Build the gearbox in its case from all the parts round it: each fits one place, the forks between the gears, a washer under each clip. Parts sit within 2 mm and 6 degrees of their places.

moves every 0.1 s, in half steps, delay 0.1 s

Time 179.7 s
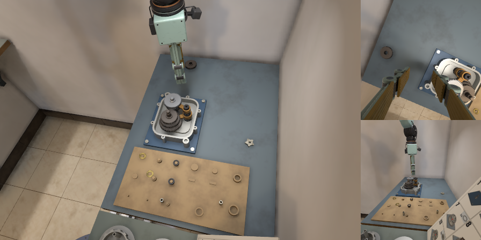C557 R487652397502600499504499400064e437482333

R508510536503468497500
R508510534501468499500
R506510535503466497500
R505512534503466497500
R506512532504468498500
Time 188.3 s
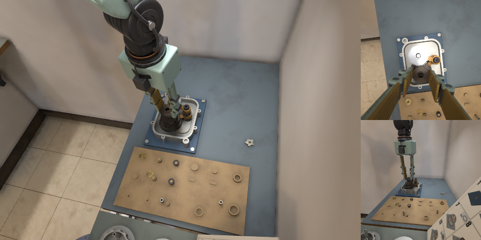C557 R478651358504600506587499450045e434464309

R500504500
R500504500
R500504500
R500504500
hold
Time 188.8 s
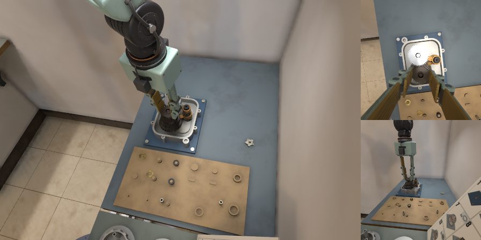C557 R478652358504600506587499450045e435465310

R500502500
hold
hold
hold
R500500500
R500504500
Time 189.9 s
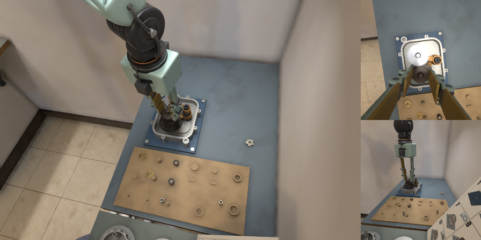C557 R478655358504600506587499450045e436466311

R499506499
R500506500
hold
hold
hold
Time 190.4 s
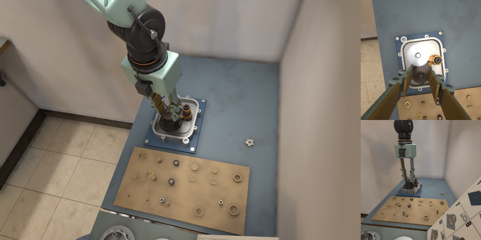C557 R478656358504600506587499450045e437467312

R500504500500500500515
hold
R499502501500500500510
hold
R499498499
hold
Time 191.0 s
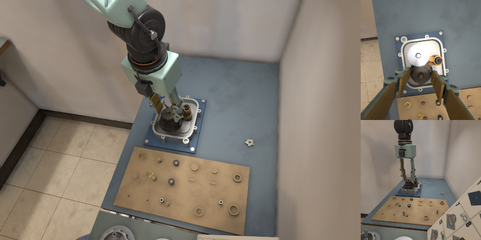C557 R478656358504600506587499450058e437467312

R500498500
R500494500
R500488500
R499478499
R499472501
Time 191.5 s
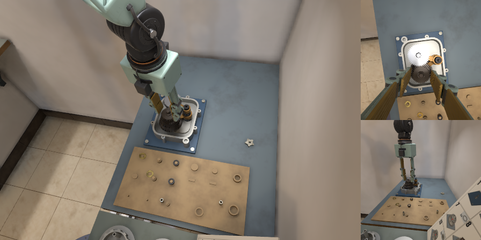C557 R478655358504600506587499450055e436466311

R499472501
R500480500
R500490500
hold
hold
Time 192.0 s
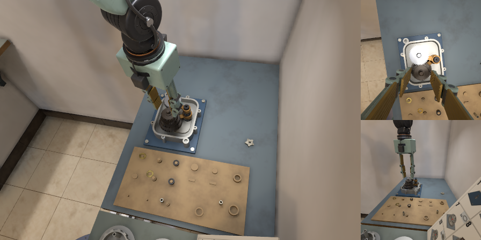C557 R477649358504600506587499450055e433463308

hold
R511500497
R528500493500502500500
R549504490499502501500
R564506485496502502495
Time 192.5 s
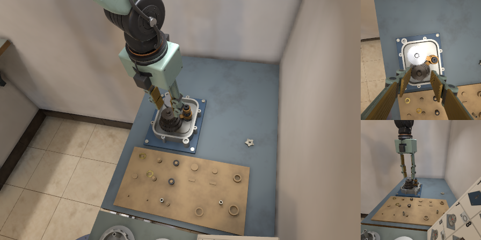C557 R480649357504600506587499450055e434463308

R577508480496504502500
R584508475497506500500
R588514476497504500506
R587522478499504499497
R585526477497506497500
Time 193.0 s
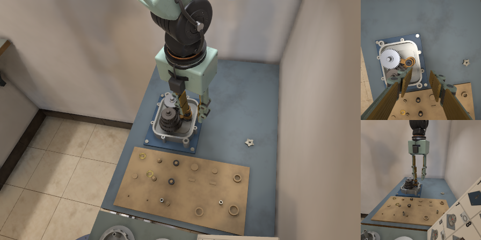C557 R501651352501600503585501447050e448470305

R582530474497508497500
R584532475497506497507
R584532475497506497495
R582530474497506497500
R576532474497506497500
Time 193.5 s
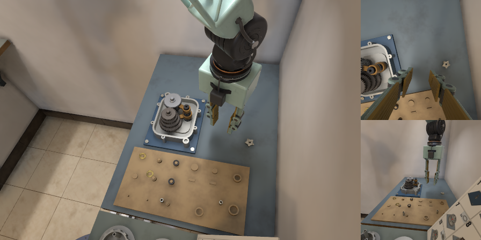C557 R523659345499600500582501442047e464480303

R568532478
R556534483498504496500
R543534488
R532534494
R521532497
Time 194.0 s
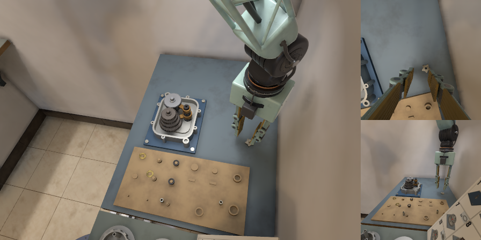C557 R540667340499600499579500439042e476491302

R514530496500500497500
R510528498
R504524501
R501522501
R501516501
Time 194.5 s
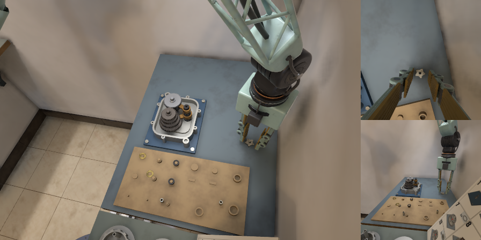C557 R544675339499600498579499439042e481498303

R501510501
R500506500
hold
hold
hold
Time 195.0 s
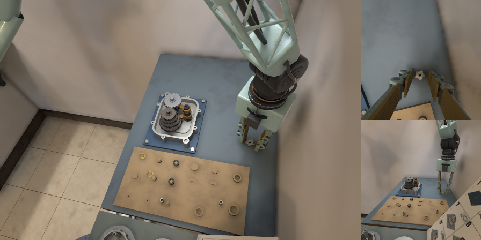C557 R544678339500600498579499439042e482499304

R500500500500500500492
hold
R499498501
hold
hold
hold
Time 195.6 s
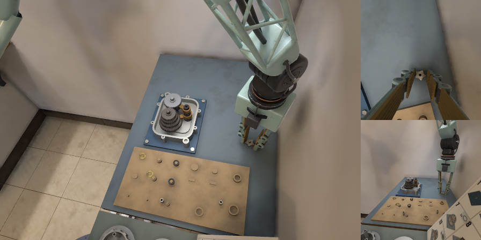C557 R544678340500600498579499439034e482499304

R499500499500500500481
hold
R500500500
hold
hold
hold
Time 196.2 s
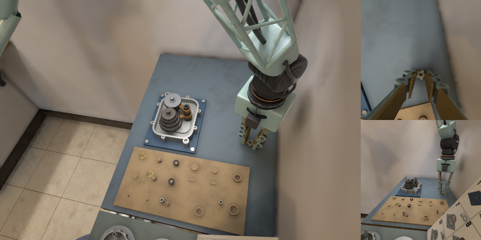C557 R544678339500600498579499439025e482499304

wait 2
R500494500
R499486501
R495472503
R490460505
R479446511
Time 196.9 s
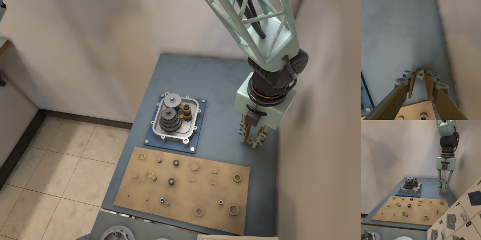C557 R543674340501600499579499439025e480497303

R467440519
R458434527
R452436530
R441444530
R428454533
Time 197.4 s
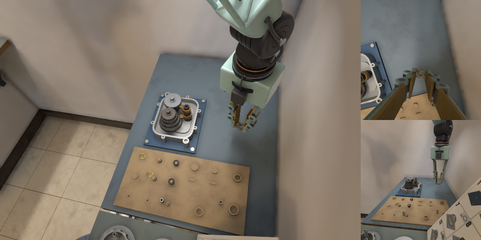C557 R533657346502600499579498439025e468484303

R423464536
R421472537
R423478536
R423480533
R427484531
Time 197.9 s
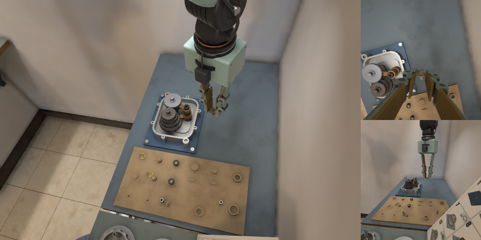C557 R512648355502600498579498439025e453474307

R432494531
R439500529
R448504526
R466508518
R479510508
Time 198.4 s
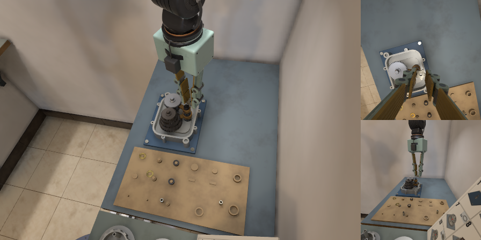C557 R496647363501600498579498439025e443470312

R489510503
R490508502
R494506500
R497504500
hold
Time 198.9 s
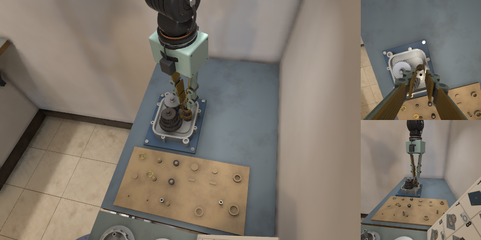C557 R493650364500600498579499439025e442471313

hold
hold
R499500499
R499502499
R499502499
R500502500
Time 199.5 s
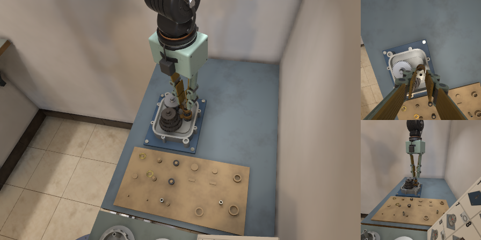C557 R493650363500600498579499439025e442471313

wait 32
R499502499
hold
hold
R500500500
hold
hold
hold
R500502500
R500504500
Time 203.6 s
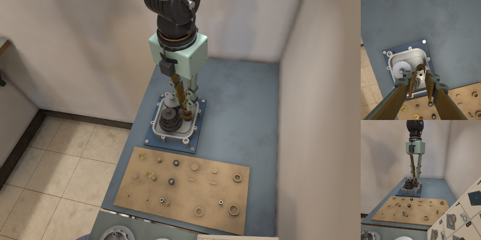C557 R493651363500600498579499439025e443471313

R500504500
R500504500
R500504500
hold
hold
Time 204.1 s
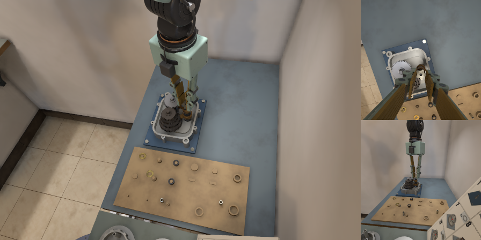C557 R493652363500600498579499439025e443472314

hold
R500502500
hold
R499504499
R499506499
R500508500
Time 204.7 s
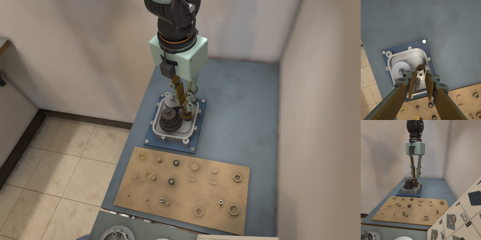C557 R493652363500600498579499439025e443472314

R500508500
hold
hold
R499506499
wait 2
R499504499
R499502499500500500514
hold
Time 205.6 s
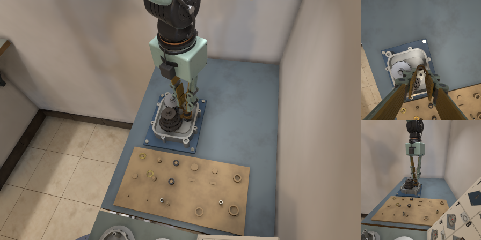C557 R493653363500600499579499439025e443472314

R500502500500500500510
R500500500
hold
hold
R500498500
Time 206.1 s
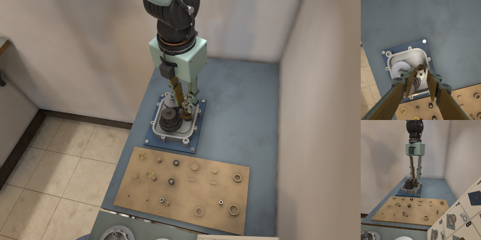C557 R492653363500600499579499439036e443472314

R500492500
R500486500
R500480500
R500476500
R500480500
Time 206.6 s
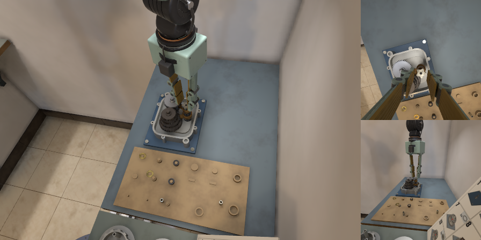C557 R492650363501600499579499439036e442471313

R500488500
R500494500
hold
hold
hold
R491502492500502500500
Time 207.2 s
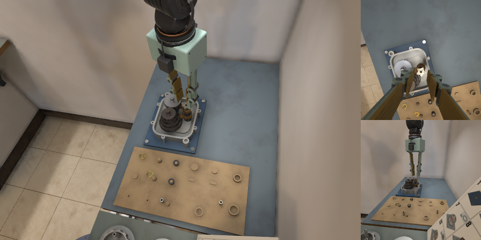C557 R492647363500600499579499439036e441469312

R479504481500506500500
R460502464500512500500
R445500451500516500500
R434498439499518501500
R433500437499520501500
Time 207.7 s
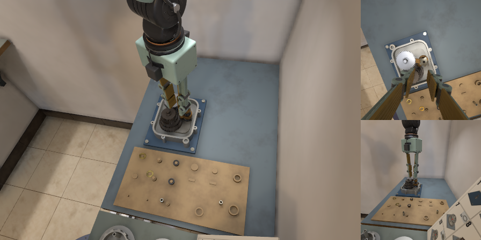C557 R484648356501600499574499433036e437465309

R430504438499520501500
R429506442499518501500
R432518444497516503500
R436530448497516503500
R444542455497514503500
